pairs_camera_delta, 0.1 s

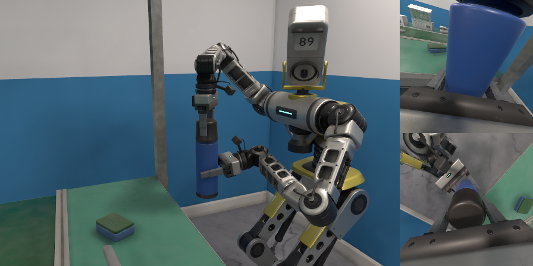R 24 -11 1046, 2 97 24, -29 24 -93, 72. L 7 127 1078, -96 23 -15, -20 -23 95, 73. Camera 476, -1 -97 -24

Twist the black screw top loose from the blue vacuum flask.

R: position x=-1 y=-1 z=-1 rotation rx=-0.7 ry=-27.8 rz=-6.4 grip=-10 | L: position x=+1 y=-1 z=+1 rotation rx=+0.0 ry=+3.9 rz=+0.9 grip=-10
